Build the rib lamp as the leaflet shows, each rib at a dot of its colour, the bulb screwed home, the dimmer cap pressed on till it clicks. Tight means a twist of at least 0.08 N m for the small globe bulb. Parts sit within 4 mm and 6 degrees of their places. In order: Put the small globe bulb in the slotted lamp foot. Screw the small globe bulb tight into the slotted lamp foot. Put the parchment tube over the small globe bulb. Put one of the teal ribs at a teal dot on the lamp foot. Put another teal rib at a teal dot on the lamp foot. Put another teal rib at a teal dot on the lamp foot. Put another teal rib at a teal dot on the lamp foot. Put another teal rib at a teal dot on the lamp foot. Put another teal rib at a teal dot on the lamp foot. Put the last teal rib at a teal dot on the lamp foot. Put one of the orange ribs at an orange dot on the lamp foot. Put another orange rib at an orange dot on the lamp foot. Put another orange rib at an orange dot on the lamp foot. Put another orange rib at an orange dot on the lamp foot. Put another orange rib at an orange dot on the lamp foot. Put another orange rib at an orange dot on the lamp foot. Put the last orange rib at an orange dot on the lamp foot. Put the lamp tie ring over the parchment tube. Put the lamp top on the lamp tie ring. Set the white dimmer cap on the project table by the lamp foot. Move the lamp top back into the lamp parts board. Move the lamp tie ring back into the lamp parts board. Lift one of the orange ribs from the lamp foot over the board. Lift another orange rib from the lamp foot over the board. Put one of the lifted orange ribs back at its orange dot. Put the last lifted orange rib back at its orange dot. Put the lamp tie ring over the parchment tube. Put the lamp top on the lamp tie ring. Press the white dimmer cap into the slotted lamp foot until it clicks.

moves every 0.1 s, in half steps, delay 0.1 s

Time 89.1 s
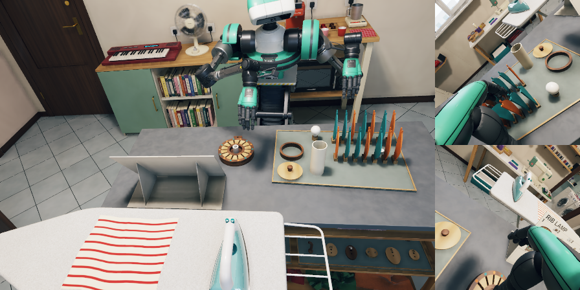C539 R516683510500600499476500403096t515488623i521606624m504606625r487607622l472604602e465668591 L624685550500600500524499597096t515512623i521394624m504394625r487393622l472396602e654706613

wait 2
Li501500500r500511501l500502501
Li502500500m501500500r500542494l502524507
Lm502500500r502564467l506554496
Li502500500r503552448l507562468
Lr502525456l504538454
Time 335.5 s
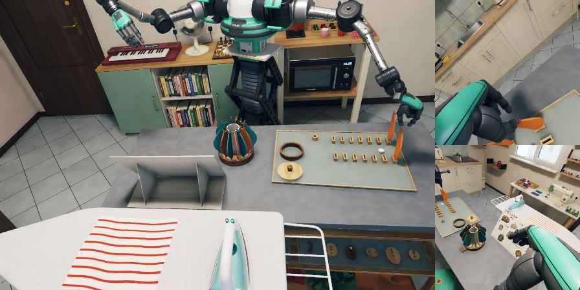C539 R401605577541591511529499404096t515488623i521606624m504606625r487607622l472604602e413611648 L664691487500600499402500520005t515468624i516439626m506457574r490460566l479461560e624611571

hold
L500502500
L500522500501500499500
L500542500
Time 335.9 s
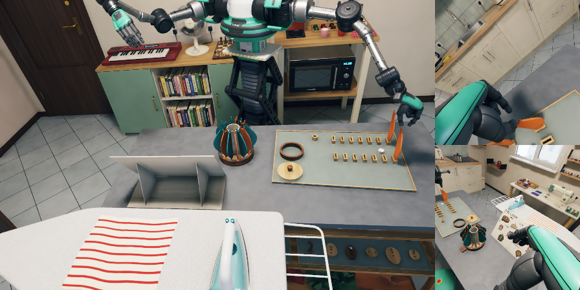C539 R401605577541591511529499404096t515488623i521606624m504606625r487607622l472604602e413611648 L664692487500600500402500520005t515468624i516439626m506457574r490460566l479461560e624611570

L500552500
L501550501
L500532500
hold
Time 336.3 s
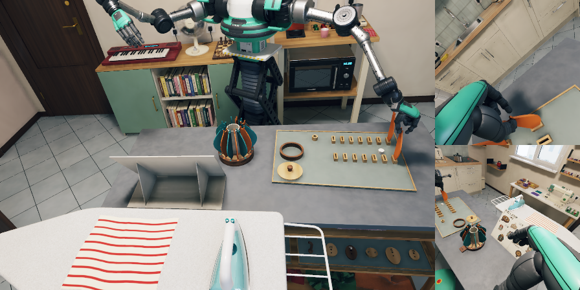C539 R401605577541591511529499404096t515488623i521606624m504606625r487607622l472604602e413611647 L664702487501600500402500520005t515468624i516439626m506457574r490460566l479461560e619614565

hold
Lt500497500i500504500
Lt500495500i500506500
Lt500495500i500507500
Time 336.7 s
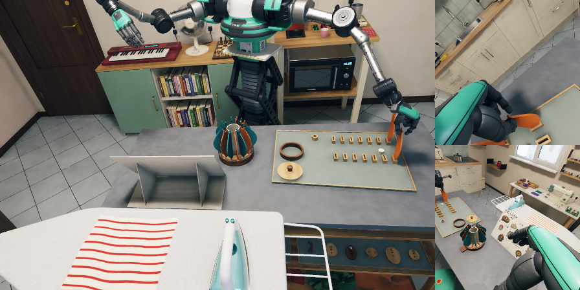C539 R401605577541591511529499404096t515488623i521606624m504606625r487607622l472604602e413611647 L664702487501600500402501520003t515466624i516441626m506457574r490460566l479461560e619614565

Lt500495500i501507499
Lt500496500
Lt500499499
Lt500495498i501507498m500500498r500499498l500500499
Lt501494498m500500497r500500497l500500497
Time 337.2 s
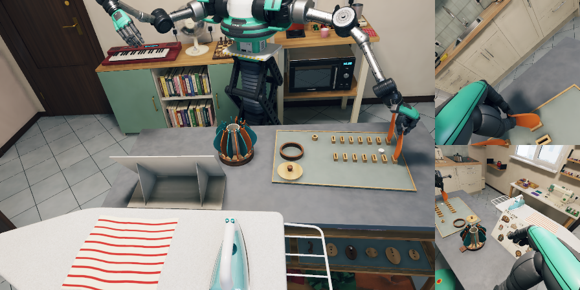C539 R401605577541591511529499404096t515488623i521606624m504606625r487607622l472604602e413611647 L664702487501600500402501520000t515463625i516447626m506457574r490460566l479461560e619614565

Lm500500497
L501496501m500500497r500500497l501500497
L506476500m500500497r500500497l501499498
L507450498m500500497l501499498
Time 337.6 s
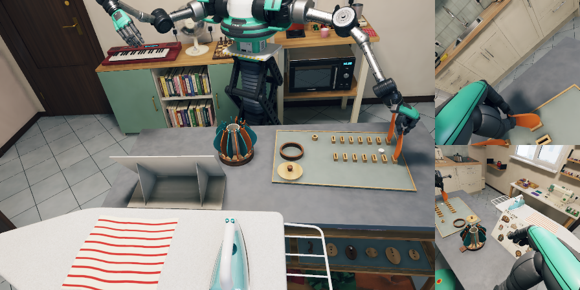C539 R401605577541591511529499404096t515488623i521606624m504606625r487607622l472604602e413611647 L664702487501600500402501520000t515463624i516448626m506457570r490460562l479461556e619613566

L507420498
L503400500m500499498r500499498l500499498
L500388500
Re500500500 L499382499e523492533
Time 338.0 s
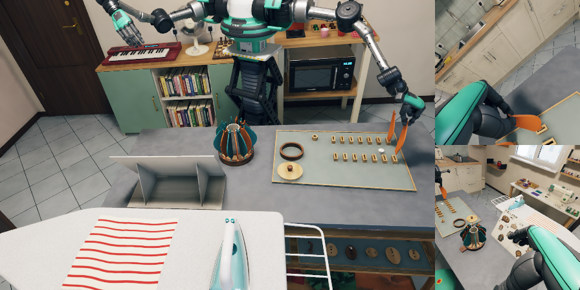C539 R401605577541591511529499404096t515488623i521606624m504606625r487607622l472604602e413611647 L665685487501600500402501520000t515462624i516448626m506456567r490460560l479459554e625609573

L493382499
L480388503500504500500
L449414513501512499500
L416444522501520499500
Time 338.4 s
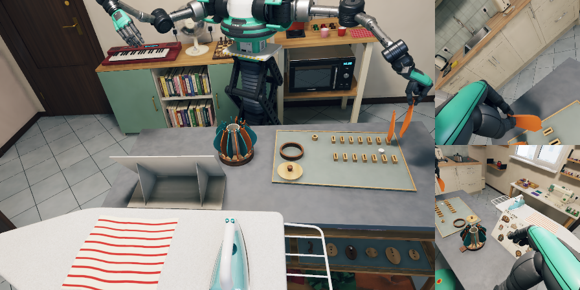C539 R401605577541591511529499404096t515488623i521606624m504606625r487607622l472604602e413611647 L663664487500600500402500521000t515462624i516448626m506456567r490459559l479459553e628608577

L392474527500524500500
L385492528500526500500e518506533
L382500528501526501500
L380500527501528501500
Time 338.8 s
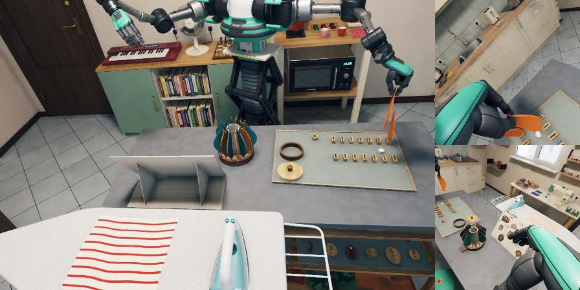C539 R401605578541591511529499404096t515488623i521606624m504606625r487607622l472604602e413611647 L644656491502600499407502536000t515462624i516448626m506456567r490459559l479459553e633608586

L380502527501528501500
L381500530501528501500
L381500530501528501500
L379500529501528501500
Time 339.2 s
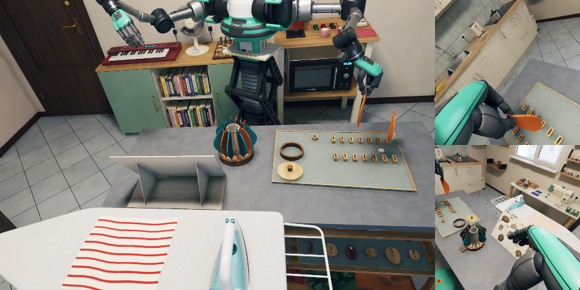C539 R401605577541591511529499404096t515488623i521606624m504606625r487607622l472604602e413611648 L617656497502600499417503555000t515462624i516448626m506456567r490459559l479459553e634608588

L379502529501526501500e492506479
L382500528501526501500
L383500527501528501500
L383500527501528501500
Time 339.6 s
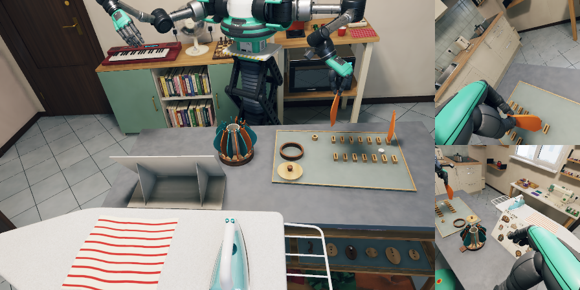C539 R401605577541591511529499404096t515488623i521606624m504606625r487607622l472604602e413611648 L593656502502600498428503570000t515462624i516448626m506456567r490459559l479459553e631608583

L383500530501526501500
L383498530500526500500
L385498528500528500500
L385498526500528500500
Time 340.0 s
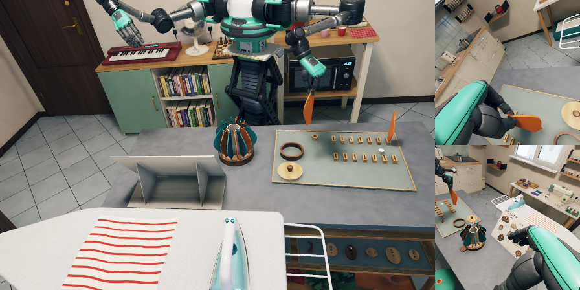C539 R401605577541591511529499404096t515488623i521606624m504606625r487607622l472604602e413611648 L568656508502600498443503582000t515462624i516448626m506456567r490459559l479459553e625608573

L386498527500526500500
L385498528500526500500
L385498528500526500500
L386498527501526501500e432498441
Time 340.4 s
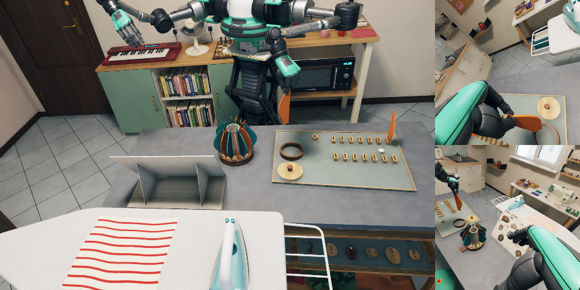C539 R401605577541591511529499404096t515488623i521606624m504606625r487607622l472604602e413611648 L545656513502600498460503591000t515462624i516448626m506456567r490459559l479459553e614609560

L386498527500528503500e426492447
L385498526499528501500e425494451
L385500528500528500500
L386498527500526500500
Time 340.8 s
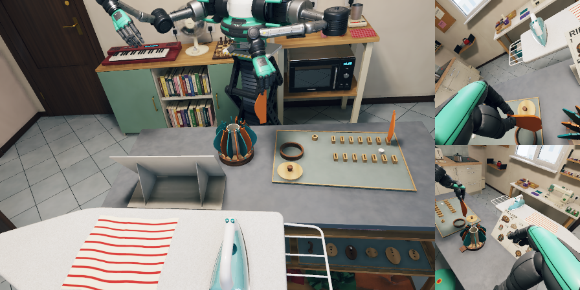C539 R401605577541591511529499404096t515488623i521606624m504606625r487607622l472604602e413611648 L524656518501600497476503597000t515462624i516448626m506456567r490459559l479459553e602608552

L386496527499526501500
L386498527499526501500
L385500528499528501500e406496480
L386498527499526501500e409494485
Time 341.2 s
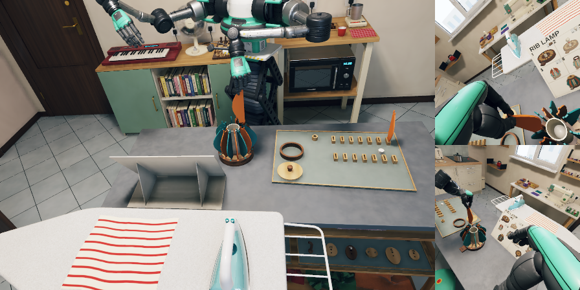C539 R401605577541591511529499404096t515488623i521606624m504606625r487607622l472604602e413611648 L497656523501600497496503600000t515462624i516448626m506456567r490459559l479459553e578608543

L402496522499522501500e419494492
L425502517499518501500e439502497
L458496510
L486498503500504503500
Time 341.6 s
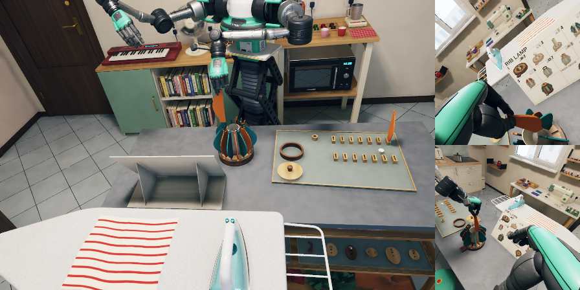C539 R401606577541591511529499404096t515488623i521606624m504606625r487607622l472604602e413611648 L479656527501600496510503599000t515462624i516448626m506456567r490459559l479459553e567608542

hold
hold
hold
hold
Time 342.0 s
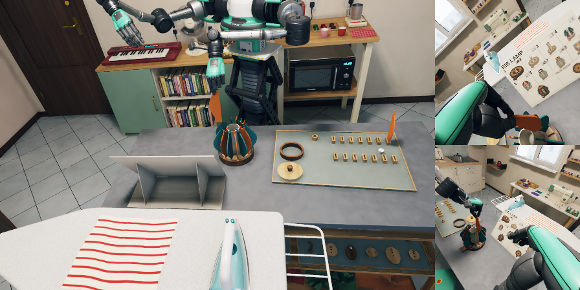C539 R401605577541591511529499404096t515488623i521606624m504606625r487607622l472604602e413611648 L477655528499600497512504599000t515462624i516448626m506456567r490459559l479459553e565608542

L501518499500498500500
L506540497499494501500t502493498i501505498m500500499r500499500
L507570496500492503500
L507590496500494503500
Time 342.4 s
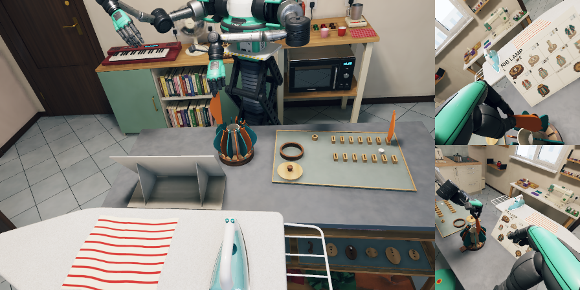C539 R401605577541591511529499404096t515488623i521606624m504606625r487607622l472604602e413611648 L478661527499600496509504599000t515462624i516447626m506456566r490459559l479459553e566611542

L506606497e494538503
L501606499e492536503
L500600500e487536505
L500590503
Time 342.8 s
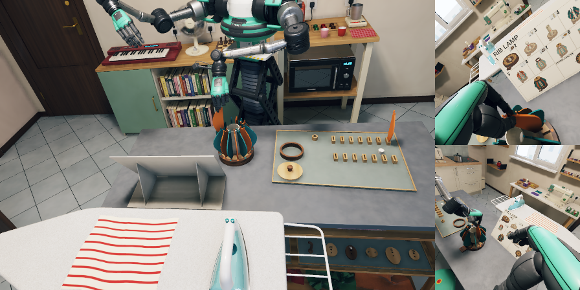C539 R401605577541591511529499404096t515488623i521606624m504606625r487607622l472604602e413612648 L478682527499600496507504600000t516462624i517447626m506456566r490458559l479459553e564619543

L500564503
L501542501
L501518499
hold
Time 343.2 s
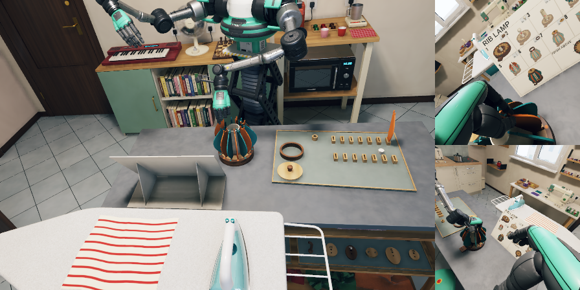C539 R401605577541591511529499404096t515488623i521606624m504606625r487607622l472604602e413611648 L478694527499600496507504600000t516462624i517447626m506456566r490458559l479459553e563623543

hold
hold
hold
hold
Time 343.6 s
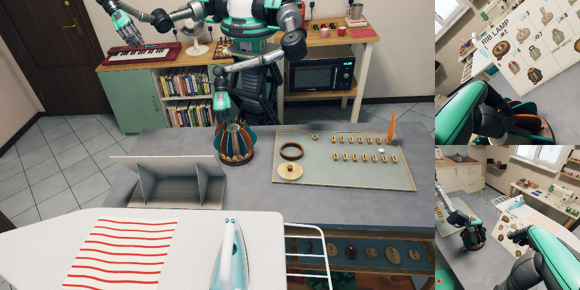C539 R401605577541591511529499404096t515488623i521606624m504606625r487607622l472604602e413611648 L479695527499600496507504600000t516462624i517447626m506456566r490458559l479459553e563623544

L500498500
hold
L499498501
hold
hold
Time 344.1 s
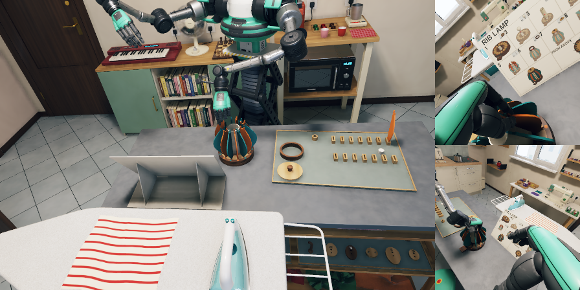C539 R401605577541591511529499404096t515488623i521606624m504606625r487607622l472604602e413611648 L478695527498600496507504600000t516462624i517447626m506456566r490458559l479459553e563623543

L500504500t500494498
L500510500
L500514500
L500514500
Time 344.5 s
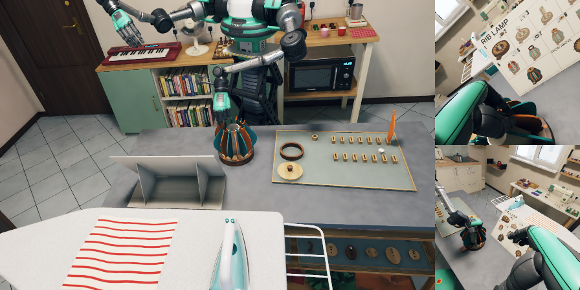C539 R401605577541591511529499404096t515488623i521606624m504606625r487607622l472604602e413611648 L478696527498600496507504600000t515461624i516447626m506456566r490458559l479459553e562624544

L500510500
hold
hold
hold
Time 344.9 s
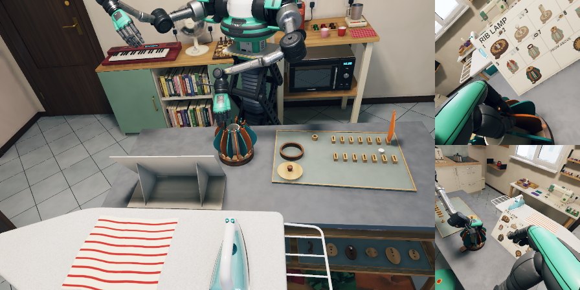C539 R401605577541591511529499404096t515488623i521606624m504606625r487607622l472604602e413611648 L478698527498600496507504600000t515461624i517447626m506456566r490458559l479459553e562625544

hold
hold
L503502500
hold
hold
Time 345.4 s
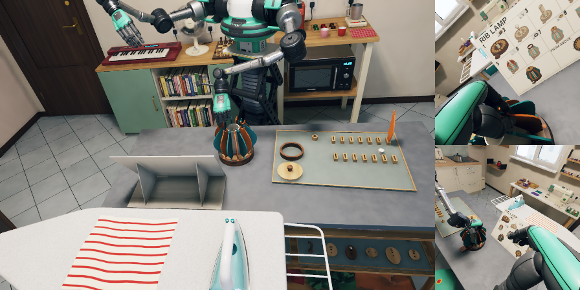C539 R401605577541591511529499404096t515488623i521606624m504606625r487607622l472604602e413611648 L478698527498600496507504600000t515461624i517447626m506456566r490458559l479459553e562625544

L500502500
hold
L500500500
L500494500
L500486500
L500486500
hold
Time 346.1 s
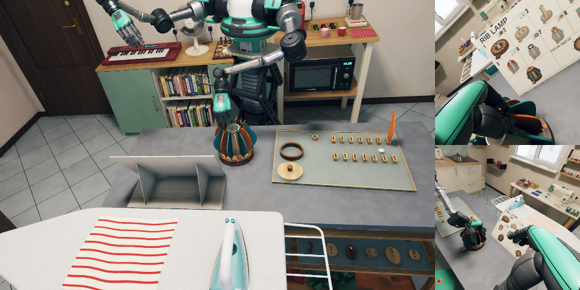C539 R401605577541591511529499404096t515488623i521606624m504606625r487607622l472604602e413611648 L478697526499600496507504600000t515461624i517447626m506456566r490458559l479459553e563624544

hold
hold
hold
hold
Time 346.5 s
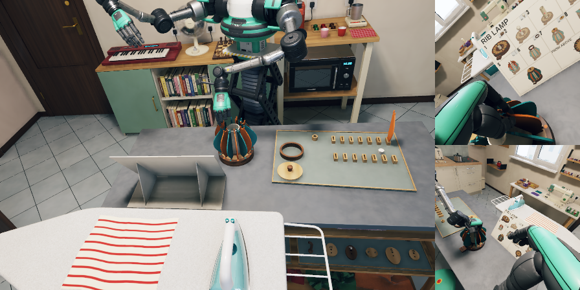C539 R401605577541591511529499404096t515488623i521606624m504606625r487607622l472604602e413611648 L478696527499600496507504600000t515461624i517447626m506456566r490458559l479459553e563624544

L499498501
hold
hold
hold
L501498501497500503500
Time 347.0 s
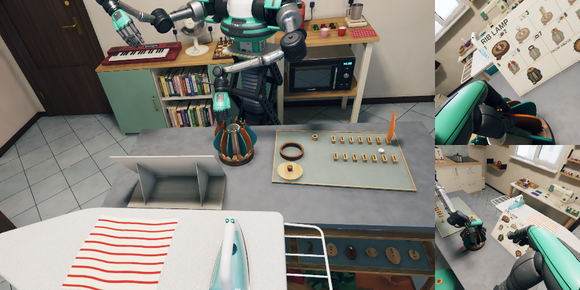C539 R401605577541591511529499404096t515488623i521606624m504606625r487607622l472604602e413611648 L478696527498600496507504600000t515461624i517447626m506456566r490458559l479459553e563624544

L502498504493498504500t502495498
L502498504493498504500
hold
L503500500499500501500
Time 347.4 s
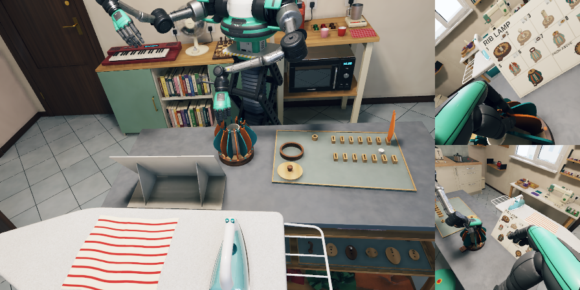C539 R401605577541591511529499404096t515488623i521606624m504606625r487607622l472604602e413611648 L478695527496600493506508599000t515462624i517447626m506456566r490458559l479459553e563625544

hold
hold
hold
L500498500497502500500
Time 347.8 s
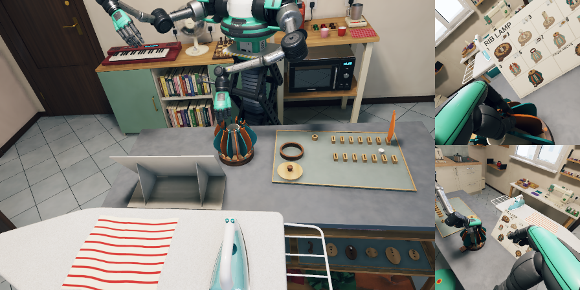C539 R401605577541591511529499404096t515488623i521606624m504606625r487607622l472604602e413611648 L478696527496600492506508599000t516462624i517447626m506456566r490458559l479459553e563625544

L501498499496504502500e501492499
L501500499496506502500
hold
hold
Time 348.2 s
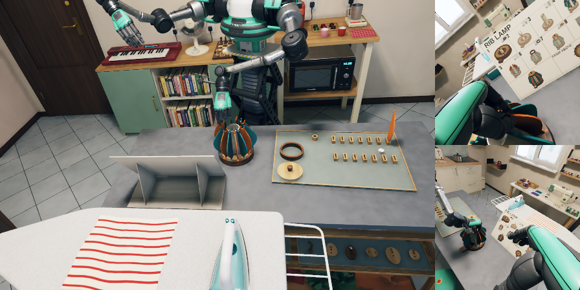C539 R401605577541591511529499404096t515488623i521606624m504606625r487607622l472604602e413611648 L478695527495599490509511599000t516462624i517447626m506456566r490458559l479459553e564624544

hold
hold
L501500501
L501500501499500499500
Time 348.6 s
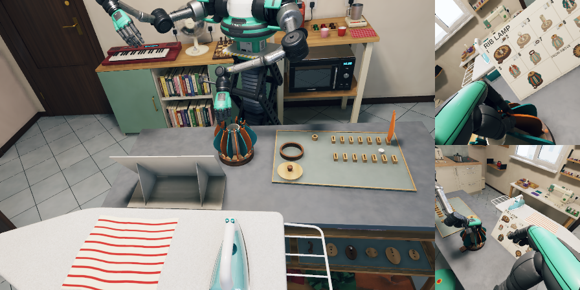C539 R401605577541591511529499404096t515488623i521606624m504606625r487607622l472604602e413611648 L478696527495599490509511599000t516462624i517447626m506456566r490458559l479459553e564624544

L501504501
L500508500
L500512500
L501512501
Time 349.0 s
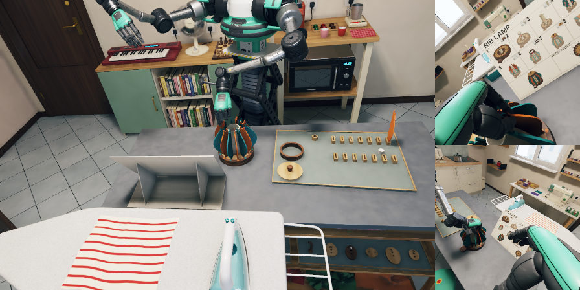C539 R401605577541591511529499404096t515488623i521606624m504606625r487607622l472604602e413611648 L479697527495599489509511599000t516462624i517447626m506456566r490458559l479459553e564624544

L501508501
hold
hold
L499506501
L499512501t501496499i501505499
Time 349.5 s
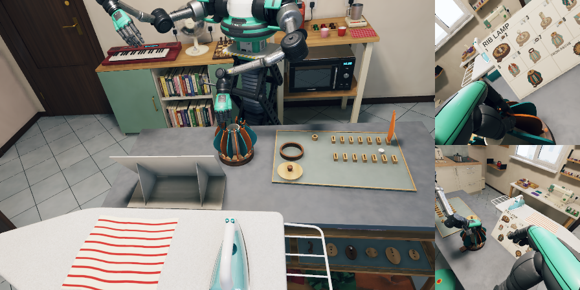C539 R401605577541591511529499404096t515488623i521606624m504606625r487607622l472604602e413611648 L479698527495599489509512599000t516461624i517447626m506456566r490458559l479459553e563625544

L499510501499500501500t500499500i500502500
Lt500501500i500500499
Lt500501500i500499499
Lt500502500i500498500
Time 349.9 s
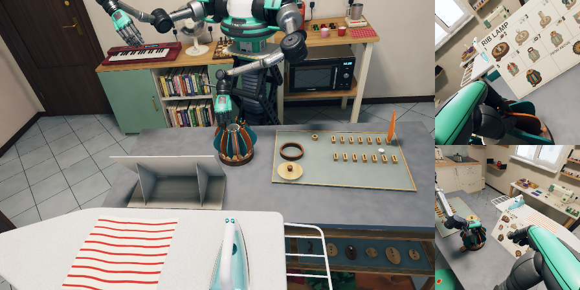C539 R401605577541591511529499404096t515488623i521606624m504606625r487607622l472604602e413611648 L479700527495599488509512599000t516463624i516447626m506456566r490458559l479459553e563626544

Lt500501499i499494500
Lt500501499i499493500
Li499492500
Lt500501500m500500502r500500501l500501501
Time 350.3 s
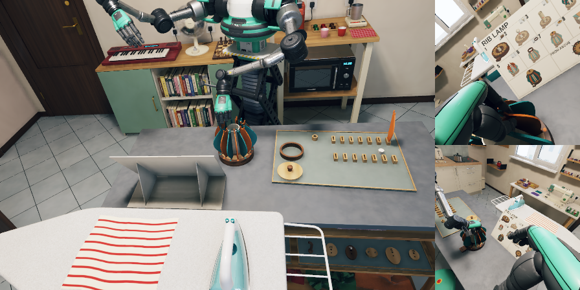C539 R401605577541591511529499404096t515488623i521606624m504606625r487607622l472604602e413611648 L479700527495599488509512599000t516465623i516445626m506456566r490458559l479459553e563626544

Lt500500501m500502504r500500502l500501503
Li500499500m500501504l500501504
Lm500501504r500500502l500501504
Lr500500502
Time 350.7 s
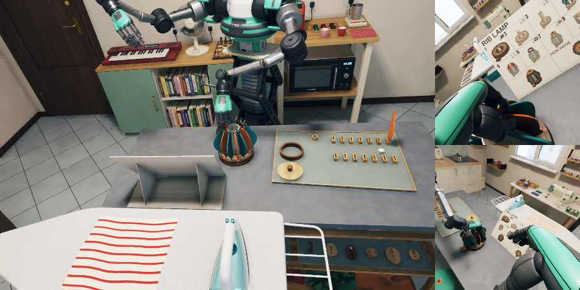C539 R401605577541591511529499404096t515488623i521606624m504606625r487607622l472604602e413611648 L479700527495599488509512599002t516466624i516440626m506457570r490458561l478460557e563626544

Lm500500502
Lm500500502r499500502l501500501
L503498500503502500500
L510494496510504504500m500499502r500500502
L515490493514506508500l500500501
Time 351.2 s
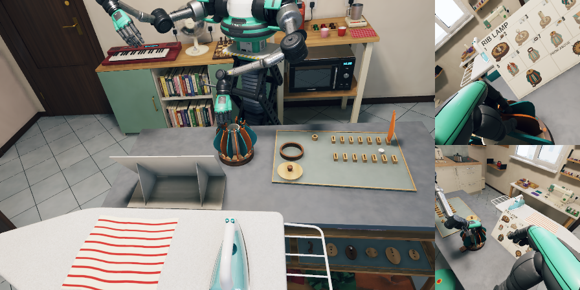C539 R401605577541591511529499404096t515488623i521606624m504606625r487607622l472604602e413611648 L479699527494599490510511599002t516465624i516440626m506457573r490459564l479461559e565625544

L514492494510504507500
L507496498506502503500r500501501
hold
Lt499498500i500503500r500501501
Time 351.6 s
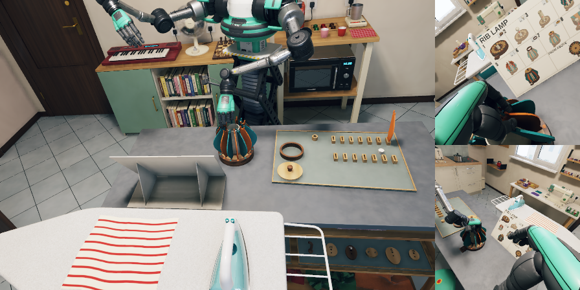C539 R401605577541591511529499404096t515488623i521606624m504606625r487607622l472604602e413611648 L481698526491599496512505599002t516465624i516440626m507456574r490459565l479461560e569624544

Lt499496500i500506500
Lt499496500
L500500500t500496500i501506499
Lt500496500i501505499
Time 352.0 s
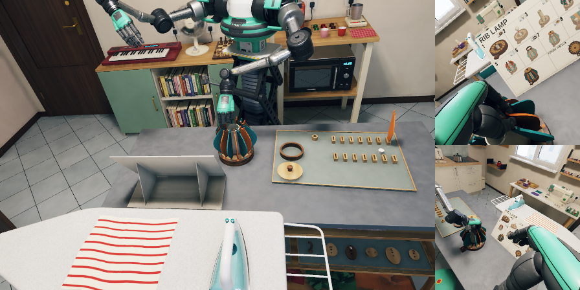C539 R401605577541591511529499404096t515488623i521606624m504606625r487607622l472604602e413611648 L481698526491600497512504599000t515462624i516445626m507456574r490460566l479461560e569624544

L494496500498500496500t501497499l500500499
L487492502497500492500t501494498i501506498m500500497r500500497l500500497
L484490502498500490500l501500497
L487490502498500490500t501493498i501508498m500500497r500500497
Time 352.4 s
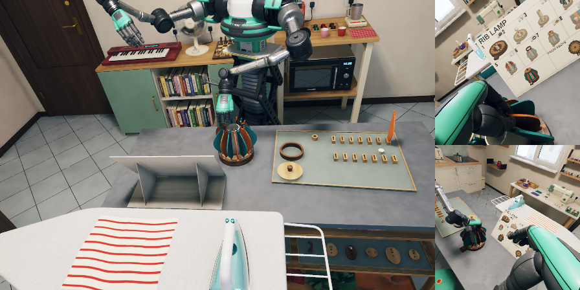C539 R401605577541591511529499404096t515488623i521606624m504606625r487607622l472604602e413611648 L479697526494600496512505599000t515462625i517447626m507456573r490460564l478461558e566624544

L493494502m500500497r500500497l501499498
L496496502500500497500m500500497r500500497l500500498
hold
Li501506498m500500497r500499498l500499498
